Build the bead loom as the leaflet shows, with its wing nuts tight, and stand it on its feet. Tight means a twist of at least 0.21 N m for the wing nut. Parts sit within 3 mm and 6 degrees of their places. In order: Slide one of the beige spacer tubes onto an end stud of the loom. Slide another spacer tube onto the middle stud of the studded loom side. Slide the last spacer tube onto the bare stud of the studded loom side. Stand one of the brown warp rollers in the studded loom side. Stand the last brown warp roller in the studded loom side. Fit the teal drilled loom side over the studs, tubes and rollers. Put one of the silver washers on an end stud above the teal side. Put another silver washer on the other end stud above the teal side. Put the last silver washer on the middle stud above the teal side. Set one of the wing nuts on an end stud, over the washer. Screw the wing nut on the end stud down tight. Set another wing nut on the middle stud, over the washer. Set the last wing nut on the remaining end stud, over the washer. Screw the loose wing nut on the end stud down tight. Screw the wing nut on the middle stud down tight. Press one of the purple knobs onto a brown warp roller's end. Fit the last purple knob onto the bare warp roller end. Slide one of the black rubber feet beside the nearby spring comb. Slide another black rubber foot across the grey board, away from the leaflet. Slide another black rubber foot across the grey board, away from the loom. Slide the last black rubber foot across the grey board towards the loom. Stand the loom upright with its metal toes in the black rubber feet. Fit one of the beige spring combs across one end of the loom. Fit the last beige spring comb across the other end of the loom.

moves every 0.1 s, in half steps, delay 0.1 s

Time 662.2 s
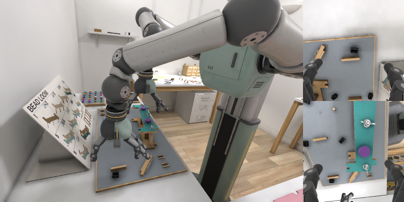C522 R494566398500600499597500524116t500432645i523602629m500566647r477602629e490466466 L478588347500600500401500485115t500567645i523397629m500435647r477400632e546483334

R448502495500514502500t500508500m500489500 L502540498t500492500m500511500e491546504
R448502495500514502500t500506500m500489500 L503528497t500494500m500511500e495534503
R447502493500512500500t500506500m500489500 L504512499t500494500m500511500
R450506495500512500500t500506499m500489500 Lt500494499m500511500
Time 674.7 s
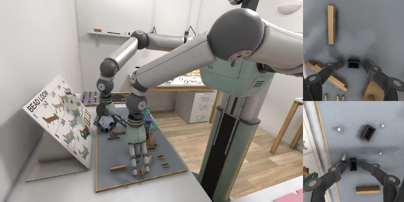C522 R451602413499600499594501533027t500477645i523603629m500522646r477603629e484492469 L492603369500600500466500594036t500528645i523398630m500474647r477399630e544488335

R502462502 L504462499
R502462502 L506466501
L504482501
hold
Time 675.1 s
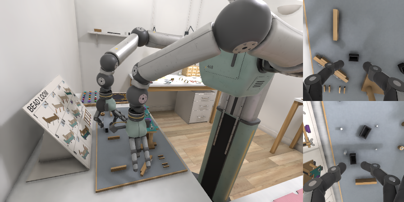C522 R451596413499600499594501533027t500477645i523603629m500522646r477603629e484488471 L492597369500600500466499594036t500528645i523398629m500474647r477398630e545484334

hold
hold
R502496510500488500500t500497500m500503500 L497498513500510500500
R500494520500476500500t500496500m500504500 L488496529500522502500
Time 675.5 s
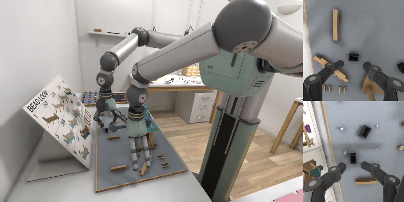C522 R451596413500600499594501534027t500477645i523603629m500522646r477603629e484488470 L492597369500600500467500594036t500528645i523398629m500474647r477398629e545483334

R499494525500468500500t500496500m500504500 L482494541498528502500
R498496527500464500500 L479494545498532500500
R498494527500464500500e498502521 L480496549500534500500
R498494527500464500500e499508523 L480496549500532500500
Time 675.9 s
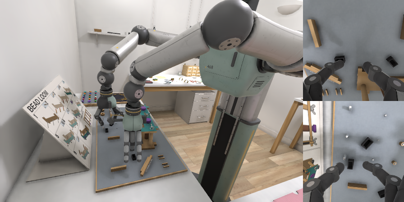C522 R450595418500600499583501556035t500473645i523603629m500526646r477603629e484486474 L487596378500600500489500599036t500528645i523398629m500474647r477398629e542483342

R498496527500464500500 L485498544500532500500
R497494525500464500500 L492498539500534500500
R499494525500466500500e500500516 L499500533500532502500
R501494524500466500500e498508521 L504502530500532502500e492510520
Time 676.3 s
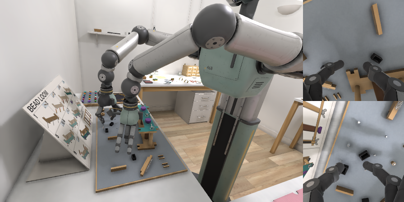C522 R449594425500600499562501578036t500472645i523603629m500526646r477603629e484485481 L484596388500600500516500599036t500528645i523398629m500474647r477398629e538483353

R499496525500466500500 L507502531500534500500e492512520
R497496525500464500500 L507504533500534500500
R498496527500464500500e500504518 L505504534500532500500
R499494525500466500500e501510522 L507502531500530500500
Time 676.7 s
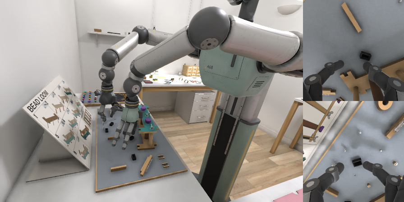C522 R448594429501600499542501591036t500472645i523603629m500526646r477603629e484485484 L485597395500600500538500593036t500528645i523398629m500474647r477398629e537484356

R499494523500468500500e501506516 L506500527500528500500
R500494518500472500500 L505500521502526500500
R500496510500484502500 L503498512
L503500503500504500500
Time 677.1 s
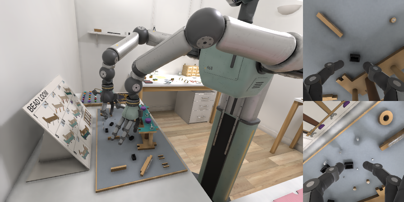C522 R448593434501600499521501598036t500472645i523603629m500526646r477603629e485485489 L485598400500600501555500583036t500528645i523398629m500474647r477398629e537483361

hold
R504498499
L504500499
L502510500
L502522498
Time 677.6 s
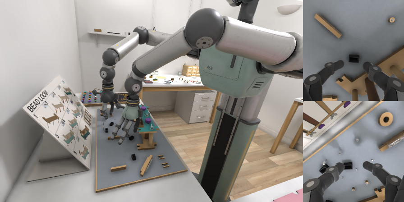C522 R448593434500600499521501598036t500472645i523603629m500526646r477603629e485485489 L485598401500600500556500583036t500528645i523398629m500474647r477398629e536484362

L502524498
L502518500500500502500
L504512501
L504506499
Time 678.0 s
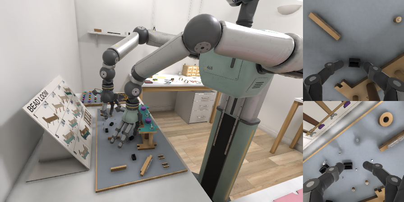C522 R448593434500600499521501598036t500472645i523603629m500526646r477603629e485485489 L485603400500600500556500583036t500528645i523398629m500474647r477398629e536487363

hold
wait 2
Lt500497500m500504500
Lt500495500m500506500
hold
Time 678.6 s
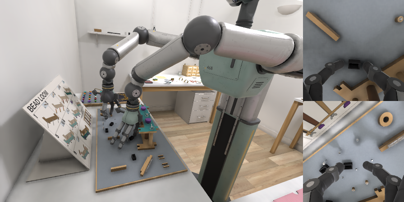C522 R448593434500600499521501598036t500472645i523603629m500526646r477603629e485485489 L485604400500600500556500583031t500526645i523398629m500477647r477398629e536487363

Lt500495500m500505500
Lt500499500m500502500
Lt500496499i500502502m500507498r500502502
Lt500499500i500499500m500501500r500499500
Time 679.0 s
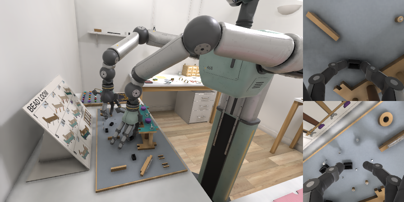C522 R448593434500600499521501598036t500472645i523603629m500526646r477603629e485485489 L485604400500600500556500583023t500522645i523398629m500482647r477398630e536487363

Lt500499500m500502500
Lt500496499i500502502m500506498r500501501
Lt500493498i500506505m500512496r500505504
Lt500492498i500506505r500508506
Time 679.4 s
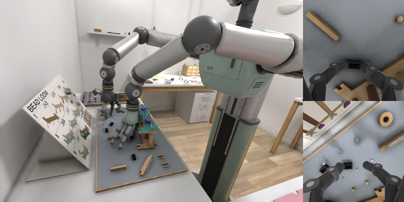C522 R448593434500600499521501598036t500472645i523603629m500526646r477603629e485485489 L485604400499600500556500583020t500521645i523400631m500484646r477400631e536487363

Li500506505r500507506
Lt500494498i500506505m500508497r500506505
Li500506505m500507498r500507504
Lt500496499i500506504m500505498r500504503
